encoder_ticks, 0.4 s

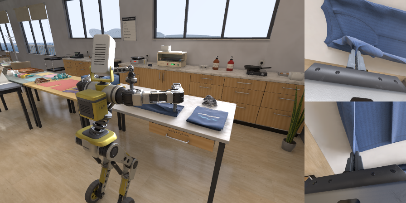R joints 96 64 -100 90 -87 85 -64, 463 -374 886, 0 0 -100, 100 0 0, 3. L joints 103 25 -95 74 -79 93 48, 526 130 975, 0 0 -100, 0 -100 0, 4. Torso joints 350. Base. Camera -684 -803 1448, 81 46 -37, 50 -87 1
3140,2780,912,3077,1056,3021,1321,3,3216,2337,964,2889,1150,3112,2595,4,350,0,0,2048

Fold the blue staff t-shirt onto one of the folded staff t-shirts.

3125,2755,911,3041,1053,3005,1309,2,3164,2275,948,2749,1120,3074,2515,1,350,0,0,2048
